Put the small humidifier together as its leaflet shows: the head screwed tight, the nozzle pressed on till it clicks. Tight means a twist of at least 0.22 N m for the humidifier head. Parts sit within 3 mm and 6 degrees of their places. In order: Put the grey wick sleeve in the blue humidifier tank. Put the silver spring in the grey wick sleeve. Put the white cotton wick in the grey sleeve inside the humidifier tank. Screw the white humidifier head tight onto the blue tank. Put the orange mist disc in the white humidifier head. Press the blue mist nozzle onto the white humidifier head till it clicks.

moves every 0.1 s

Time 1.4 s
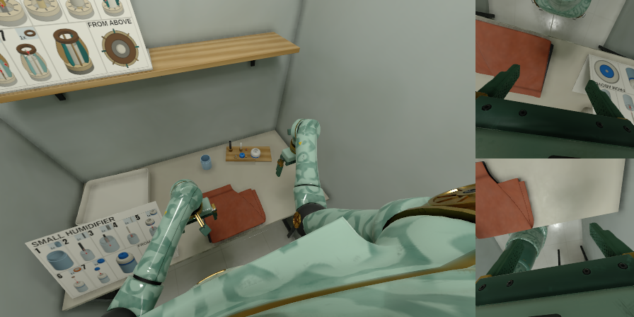C551 R555653356501600501592499540110e547609285 L465663302499600500408499460110e446611233

hold
R498498502
R489491511501499501500e501496508
R476479523503497503500e503491519
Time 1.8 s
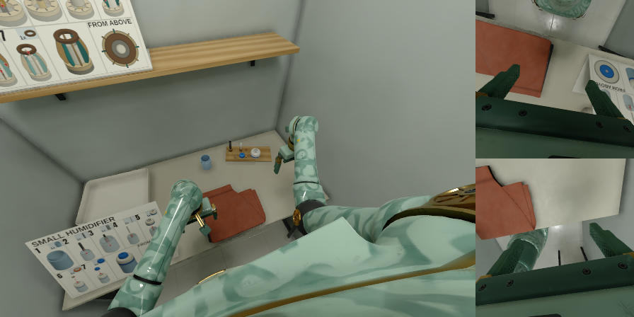C551 R552651360500600502591499541110e547608287 L465663302499600500408499460110e446611234

R463466533503496504500e504484530
R456455538503496504500e505477539
R456448536502497503500e507471543
R462447530500498502500e509466543
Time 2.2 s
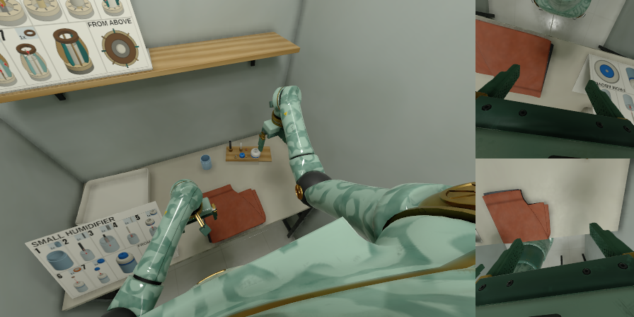C551 R533631375495600505589502546110e549599302 L465663302499600500408499460110e446611233

R472450523499500500500e510463539
R484457517498503498500e510464533
R493465511497505497500e510468526
R498475507497505497500e508475518
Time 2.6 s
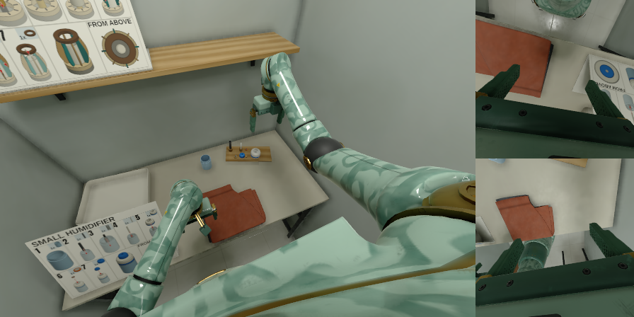C551 R527614382500600502591499542110e553584317 L465663302499600500408499460110e446611233

R500485504499503498500e505485510
hold
hold
hold
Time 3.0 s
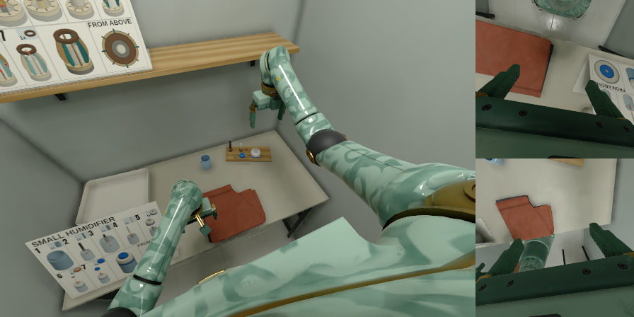C551 R527611382501600501592498540110e554580319 L465663302499600500408499460110e446611234

Le494500502
Le480498506
Le470494511
R500499500 Le467491513
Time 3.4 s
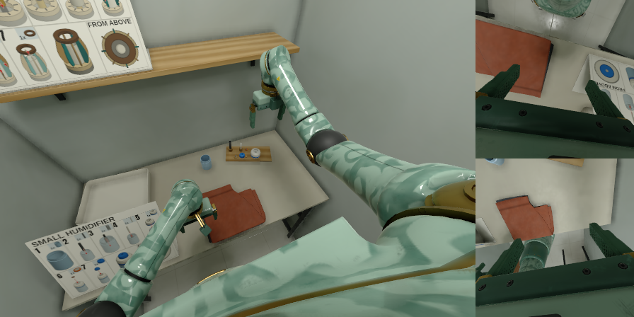C551 R527611382501600501591499540110e554580319 L465663302498600500408498460110e438610236

Le468489515
Le469486517
L501499500e472483518
Le474481519
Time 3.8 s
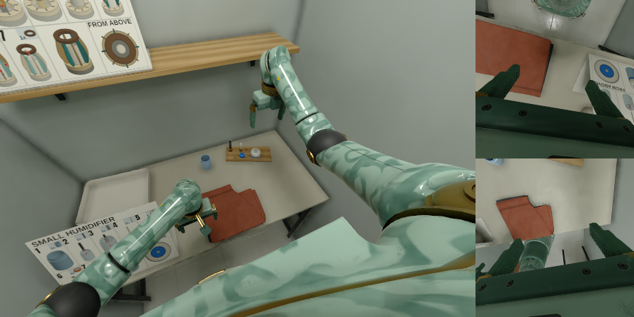C551 R527611382501600501591499540110e554580319 L465663302498600500408498460110e425604243

R500500500500500500460 L500499500500500499480e476479520
R500500500500500500460 L501497501500494495500e480484513
R500500500500500500460 L503493504499486488500
R500500499500500500464 L505488507499480483500
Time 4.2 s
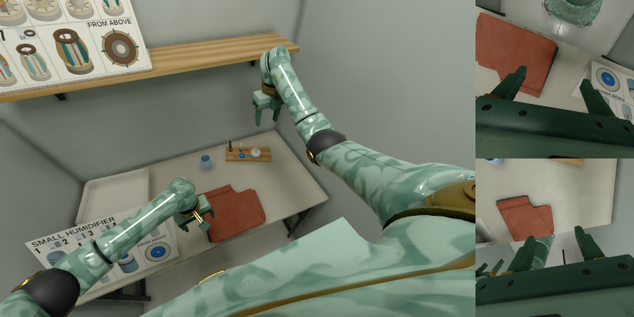C551 R527611382501600501591499540049e554580319 L466661303509600500415508447090e417598248

L505484510500478482500
L506481514500477481500
L507478516500478481500
L507476517500478482500
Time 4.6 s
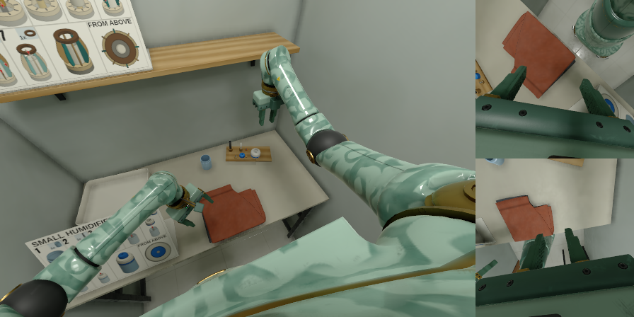C551 R527611382501600501591499540034e555580319 L468652310536593508444528422090e413599244

L506474518500478482500
L505474518500478482500
L505474519500477481500
L505474520500477481500
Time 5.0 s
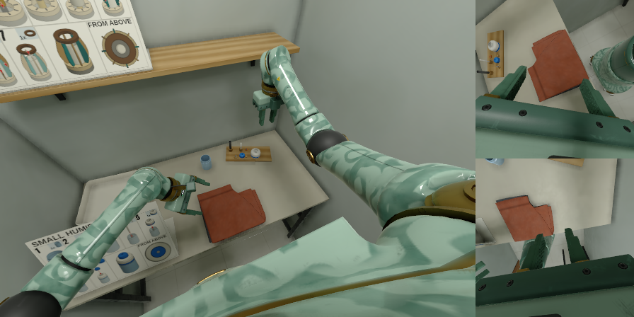C551 R527611382501600501591499540034e555580319 L471641318555580524483538409090e411600240

L504474520500478482500
L504474520500478482500
L504474519501478482500
L503473519501477482500
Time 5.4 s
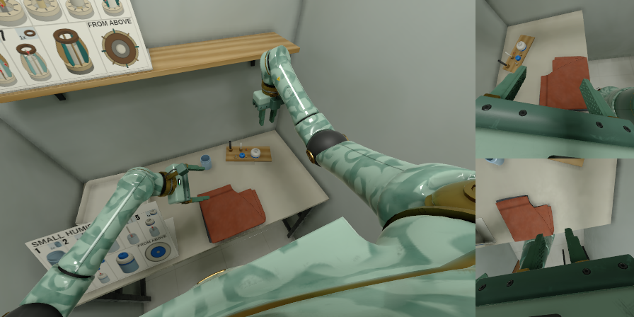C551 R527611382501600501591499540034e555580319 L472629327563564544525537411090e413603236

L502473520500477482500
L501473521500477482500
L500474521501477482500
L500479520500477482500
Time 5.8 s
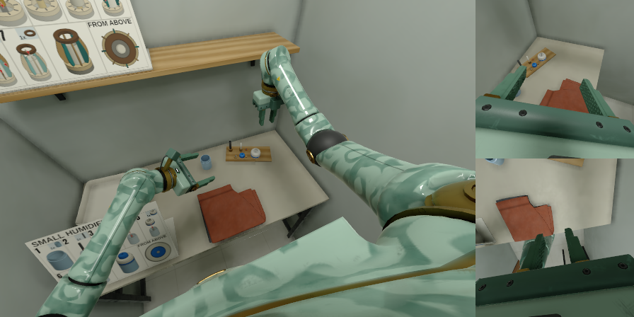C551 R527611382501600501591499540034e555580319 L472618336559547566563524426090e419607232

L502483519500477482500
L503489519501478482500e548513491
L503494518501477482500e561511490
L504505519500481486500e551505496
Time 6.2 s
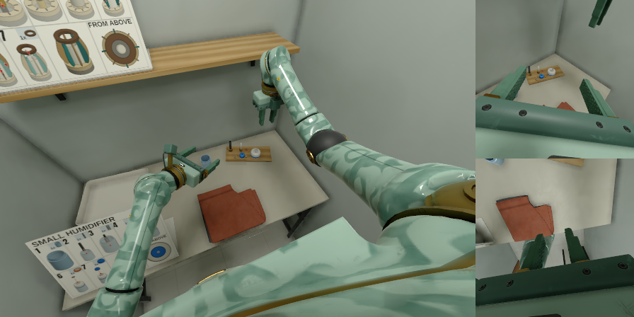C551 R527611382501600501591499540034e554580319 L473614345545532583587503451090e439612229

L507516521500489492500e526498507
L507520520500495497500e509496512
L505519514e503496510
L504514507e501498506
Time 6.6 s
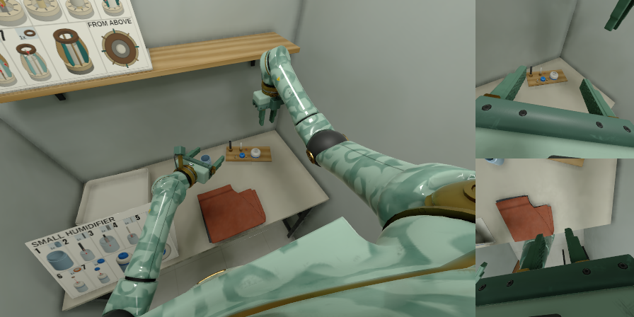C551 R527611382501600501591498540034e555580319 L476622352541530586591499458090e446611233

Le500499502
hold
hold
hold
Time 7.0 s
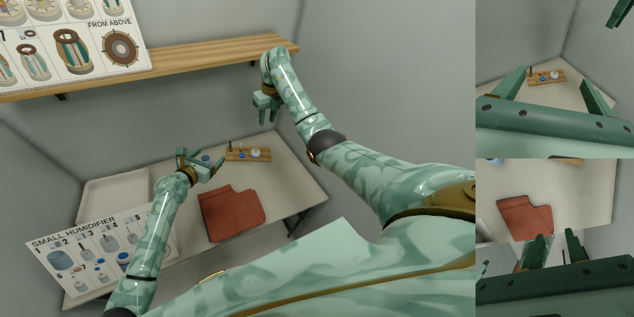C551 R527611382501600501591499540034e554580319 L476622352541530586591499458090e445611234

R500501500 L499502500
R500504500e494506499 L499505500e499504500
R500508500e491512498 L500508500e499509501
R499512499e491516498 L500512500e500514500
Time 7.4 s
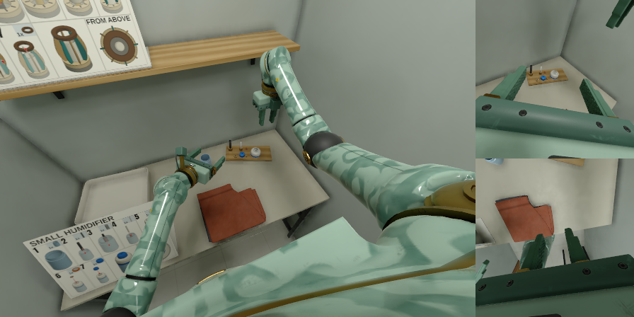C551 R527611382501600501591499540034e552580319 L476623352541530586591499458090e445610234

R500515500e491519499 L499516500e500517500
R500519500e491522498 L500520500e500520500
R500523500e490524498 L500523500e500521500
R500526500e488525497 L500525500e499521500
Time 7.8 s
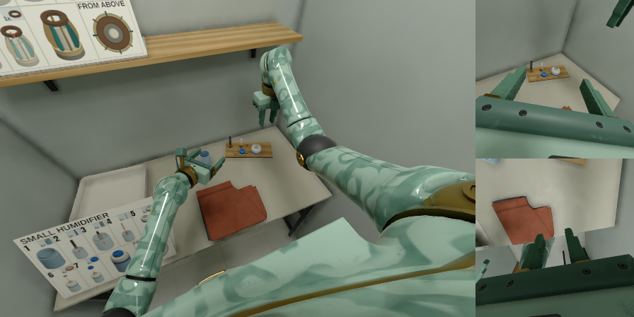C551 R528612382501600501591499540034e548581317 L476623352541530586591499458090e445610233

R500525499e490524497 L500525500e499521500
R499522499e493522499 L500521500e499521500
R500520500e495521500 L500519500e500521500
R500520500e495521500 L500520499e500521500
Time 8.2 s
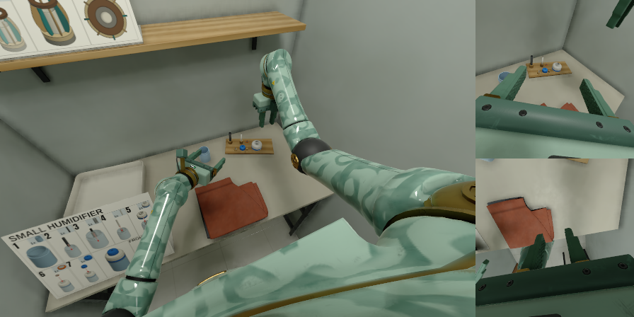C551 R528613382501600501591499540034e545582316 L476624352541530586591499458090e445610233

R500520500e495521500 L500521499e500521499
R500519500e497521500 L500519500e500521500
R500520500e499521501 L500520500e500521500
R500520500e502521502 L500520500e501521500
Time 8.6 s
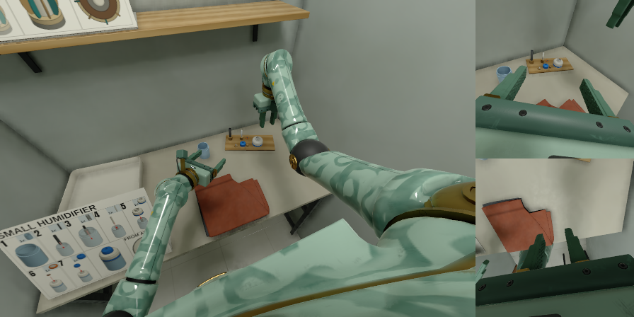C551 R528613381501600501591499540034e544583315 L476624351541530586591499458090e445610232

R500521500e504522502 L500521500e501521500
R500521500e506521502 L500520500e500521500
R500520500e508520503 L500520500e500521500
R500520499e507521503 L500521500e500521500
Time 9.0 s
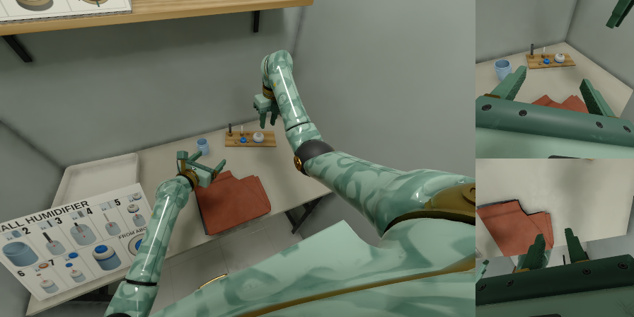C551 R528613380501600501591498540034e547583315 L477624350541530586591499458090e446610231

R500520499e507520503 L500520499e500521500
R501519500e507519503 L500519499e500521500
R500518500e507519504 L500518500e501521500
R500519500e507520503 L500519500e501521500
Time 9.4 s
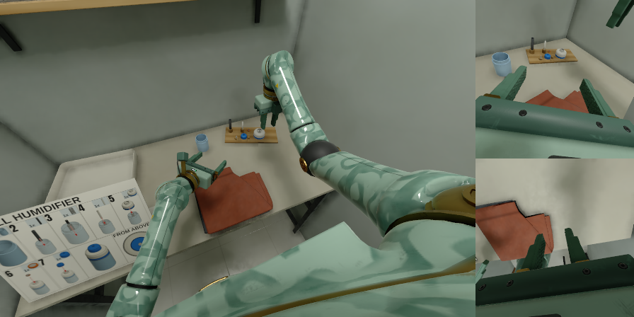C551 R529613379501600501591498540034e551584315 L477624349541530586591499458090e447611230

R500521500499500500500e506520503 L500521500e498521500
R500522500e506521503 L500521500e496521501
R500520500e507521503 L500520500e497521501
R500519500e507521503 L500519500e498521500
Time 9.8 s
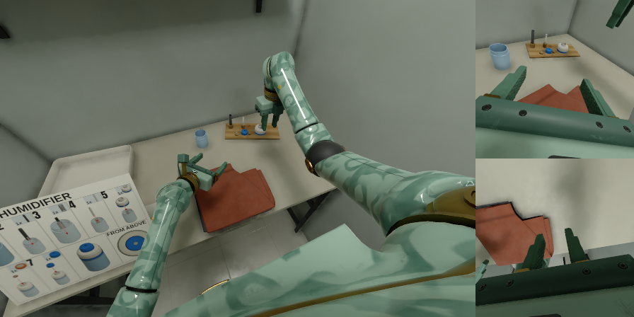C551 R530613377501600501591498540034e554584315 L478625347541530586591499458090e446611229

R500520499e507521503 L500520499e499522500
R500520500e507521503 L500520500e500522500
R500520500e507522503 L500520500e500522500
R500520500e507522503 L500520500e501522500
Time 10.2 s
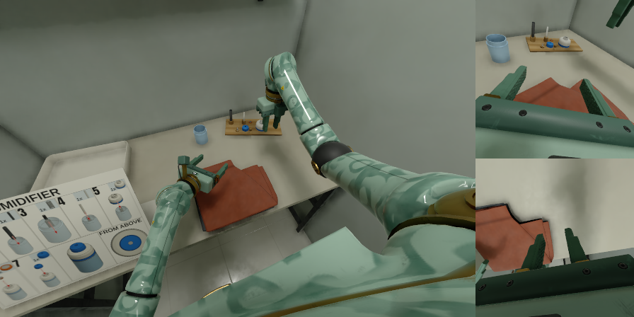C551 R530613375501600501591499540034e558584314 L479624345541530586591499458090e447612227

R500520499e507521503 L501520499e501522500
R500517500e508520504 L501517500e501522500
R501514500e510517506 L500514500e502522500
R500510500e508513504 L499510500e502516500
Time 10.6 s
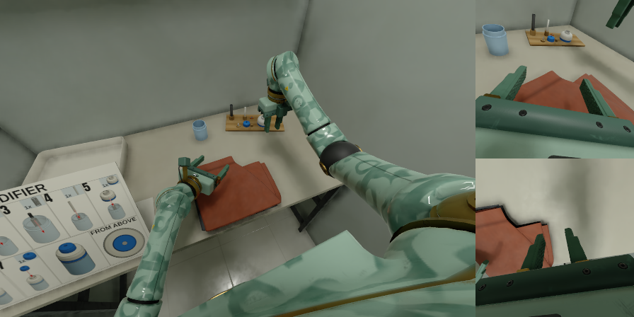C551 R532611372502600501591498540034e563583313 L480622342541530586591499458090e449612224

R500505500e504507502 L500505500e500508500
Re501502500
R500500499
hold
hold
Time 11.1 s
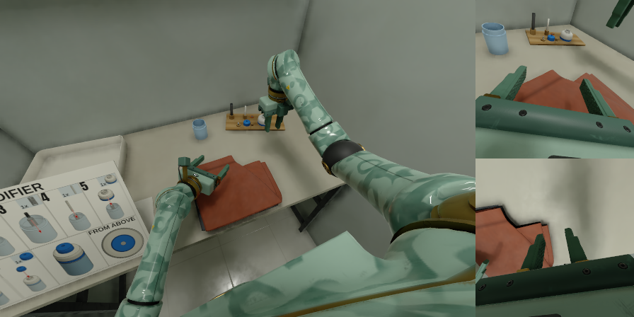C551 R532611372501600501591499540034e564583314 L480622342541530586591499458090e449613224

hold
hold
R500501500501500500500 Le491500501
Le483499502
Le486499502
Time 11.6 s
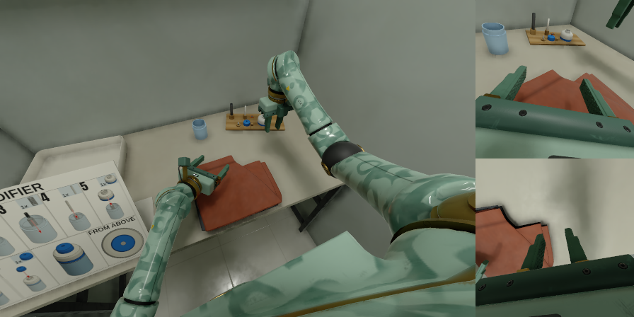C551 R532611372501600501591498540034e564584314 L480622342541530586591499458090e445613224

hold
hold
hold
B501499502
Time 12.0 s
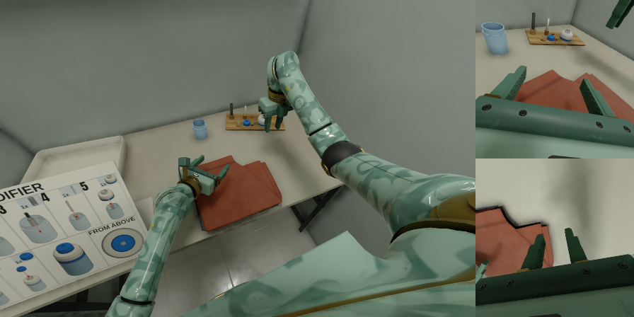C551 R532611372501600501591498540034e564584314 L480622342541530586591499458090e444613225

B504496505
B508492508
B512488512
B515485516
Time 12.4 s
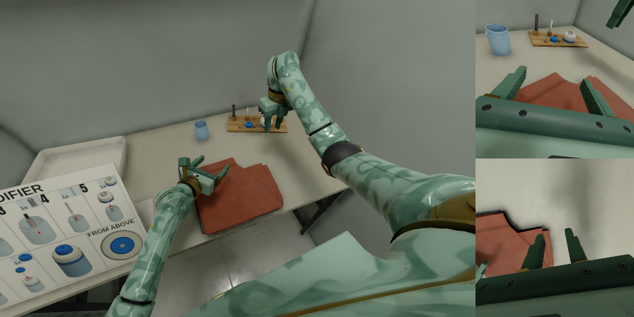C551 R532611372501600501591498540034e564584314 L480622342541530586591499458090e444613225

R500500500 B518482520
B521479523
B523477525
B525476527
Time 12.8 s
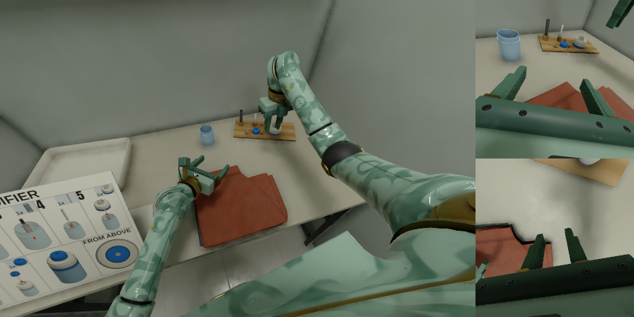C551 R532611372501600501591498540034e564584314 L480622342541530586591499458090e444613225

B527474529
B528473531
B529472531
B529472530
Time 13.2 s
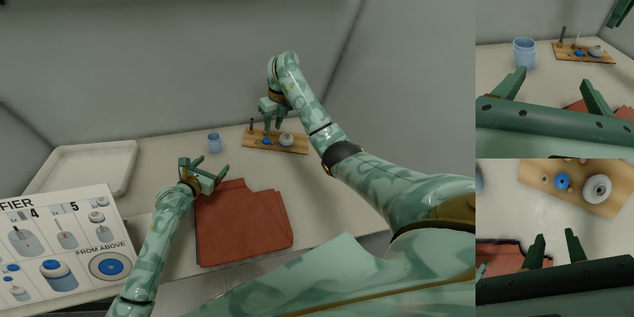C551 R532611372501600501591498540034e564584313 L480622342541530586591499458090e444613225

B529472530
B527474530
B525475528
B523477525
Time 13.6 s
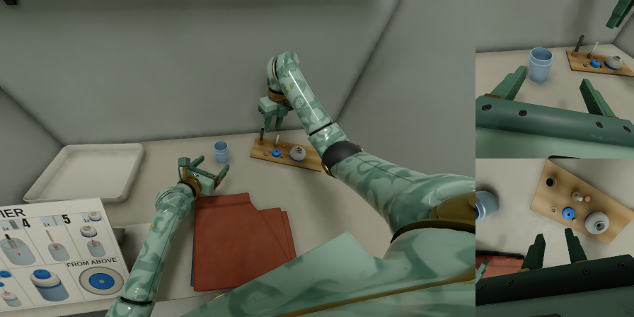C551 R532611372501600501591498540034e564584313 L480622342541530586591499458090e444613225

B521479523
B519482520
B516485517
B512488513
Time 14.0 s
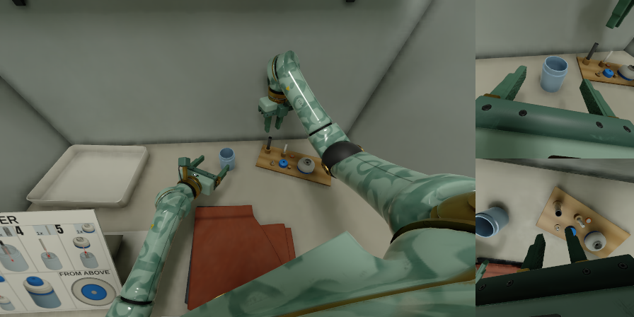C551 R532611372501600501591498540034e564584313 L480622342541530586591499458090e444613224

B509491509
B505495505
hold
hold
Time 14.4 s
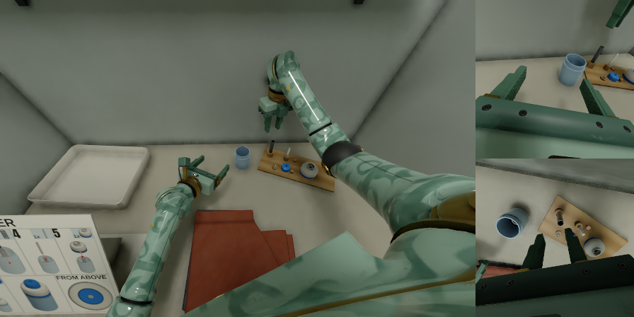C551 R532611372501600501591498540034e564584313 L480622342541530586591499458090e444613224

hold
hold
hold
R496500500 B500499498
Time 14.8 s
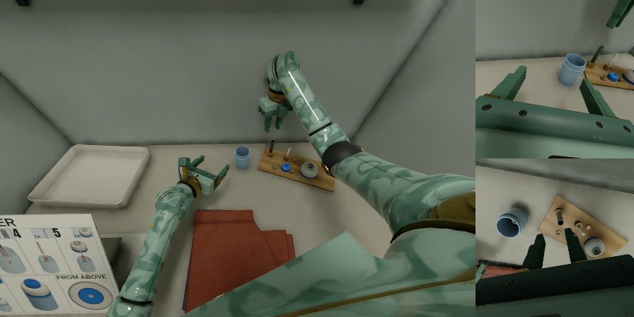C551 R532611372501600501591498540034e564584313 L480622342541530586591499458090e444613225

R491499500500499500500 B500498495
R486500501500498500500 B499497491
R480500501500497500500 B498496486
R475500501500496500500 B498495483
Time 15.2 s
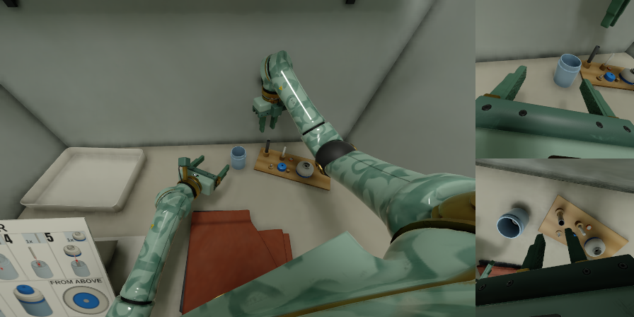C551 R526611373501600501590498543034e559584314 L480622342541530586591499458090e444613225

R473499501500496500500 B499494481
R472500501500496500500 B499493480
R472500501500496500500 B498493481
R474500500501496500500 B498494482
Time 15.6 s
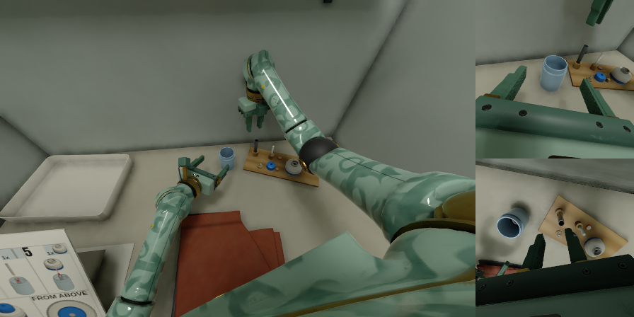C551 R513611373502600501587498549034e548582315 L480622342541530586591499458090e444613224

R477499499501497501500e483496500 B498495484
R482500499500498500500 B499496487
R488500499500498500500 B500497491
R494499500
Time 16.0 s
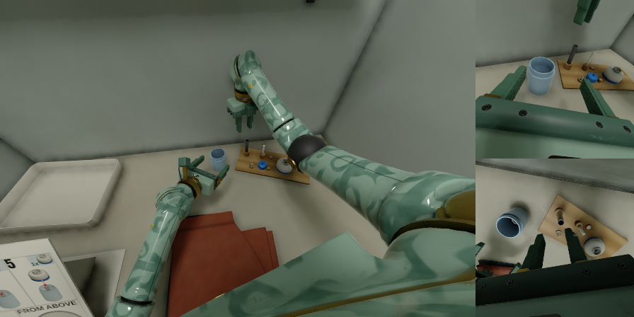C551 R505611373501600501585498552034e541580315 L480622342541530586591499458090e444613225

hold
hold
hold
hold
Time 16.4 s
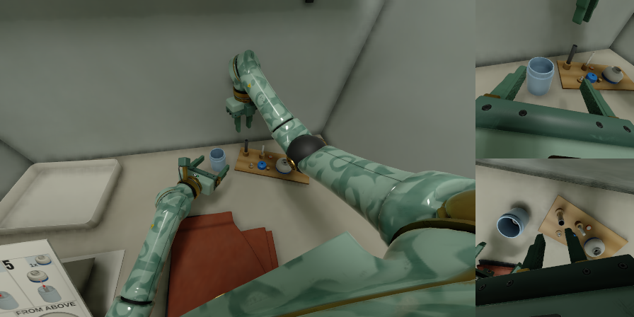C551 R505611373501600501585498552034e541580315 L480622342541530586591499458090e444613225

R505509502500499500500 L497509503500498500500e506500500
R508519503 L495518505500497500500e512500500
R507523502500499500500 L495522506500496500500e512500501
R505523501500499500500 L493522507500495500500e507499503
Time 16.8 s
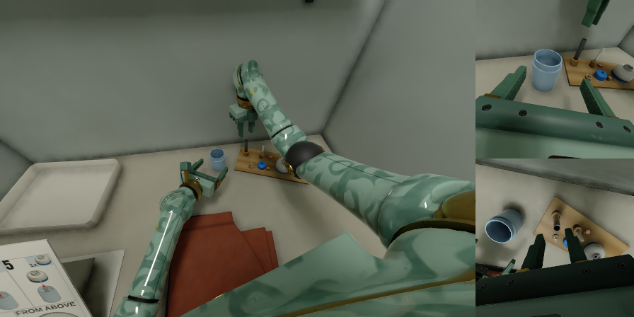C551 R508619374501600501584499553034e540583313 L478630345537530588592499462090e447613225

R503518500 L494518506500496500500e505498503
R502513499 L495513504500496500500e504499503
R501506500 L497507502e503500501
hold
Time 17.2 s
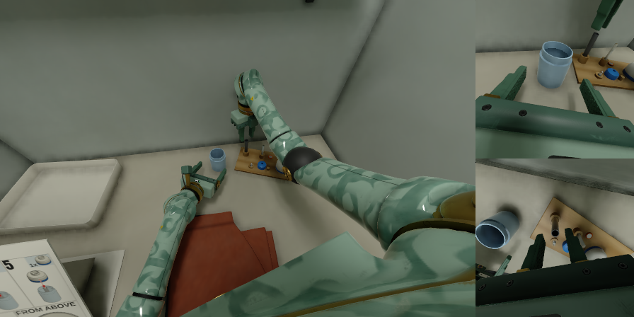C551 R508624374501600501584499554034e539586311 L476635346533530590594499466090e449613226

hold
hold
hold
R500508499 L503502508
R500516498 L506505517
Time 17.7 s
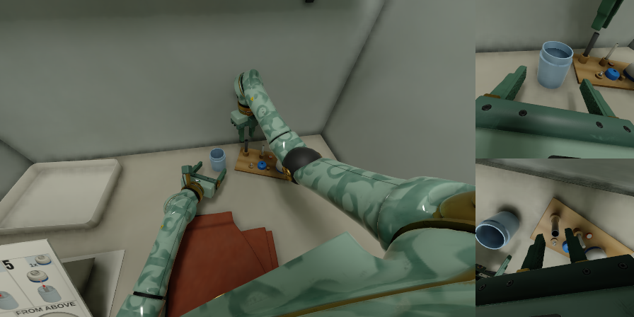C551 R508625374501600501584499554034e539586310 L477635348533530590594499466090e449612228

R500517499 L507506522
R500512500 L507506523
L508506521
L506506518
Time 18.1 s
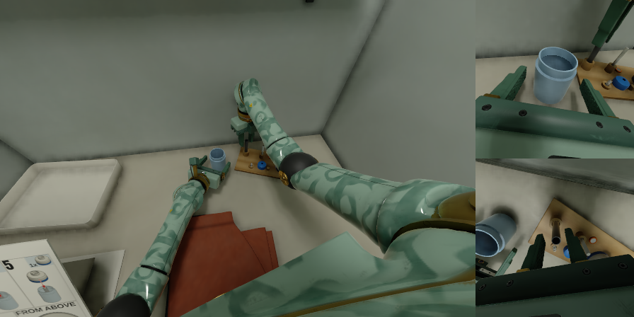C551 R508630373501600501584499554034e537588308 L480638358533530590594499466090e448607240

L505504514
L503503511
L501502506
R500500500
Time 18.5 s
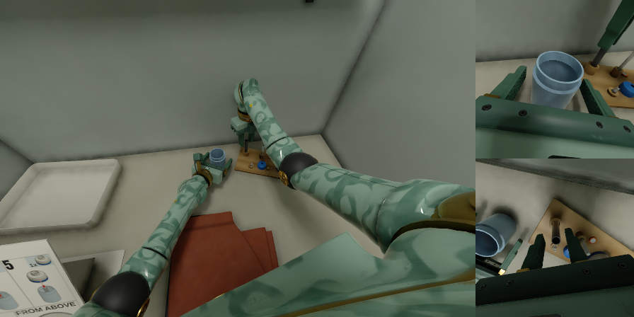C551 R508630373501600501584499554034e537588308 L481639363533530590594499466090e447603247

hold
hold
R500500500500500500466 L500500500500500500460
L500500500500500500460
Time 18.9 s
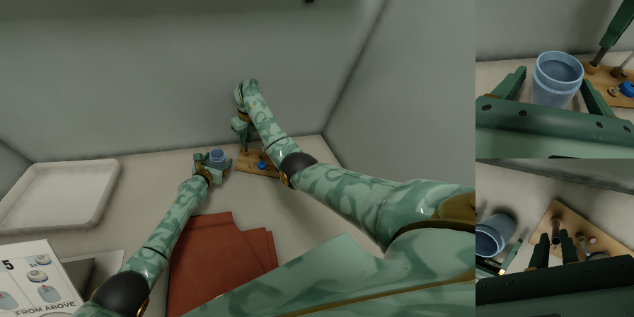C551 R508630374501600501584499554013e537588308 L481639363533530590594499466075e447603247

L500500500500500500460
L500500499500500500460
L500500499500500500490
L500500500500500500490
L500500500500500500490
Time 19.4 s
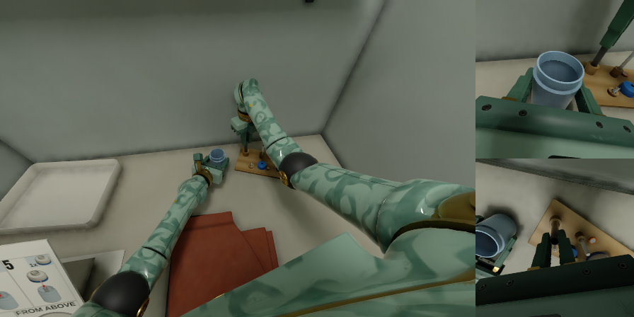C551 R508630374501600501584498554013e537588308 L481639363533530590594499466063e447603247

hold
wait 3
R500489500
R500477499
R496469497
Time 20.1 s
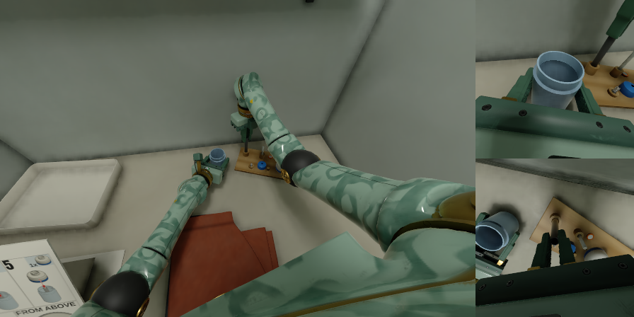C551 R508624373501600502584498554013e538587309 L481639363533530590594499466063e447603247

R488466493e507488511
R476472487e499489508
R464480482e488492503
R457486479e480493499
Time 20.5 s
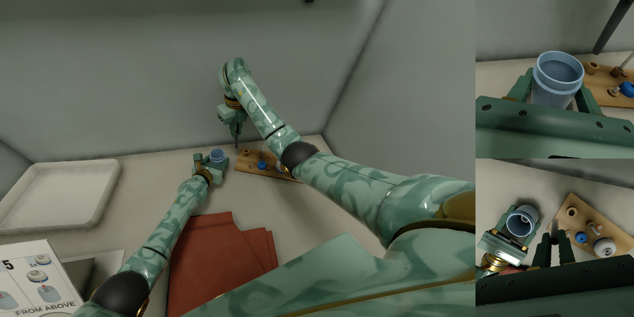C551 R496613367501600502584498554013e537583312 L481639363533530590594499466063e447603247

R457487479e477492497
R462490481e478493496
R470495485
R483508491
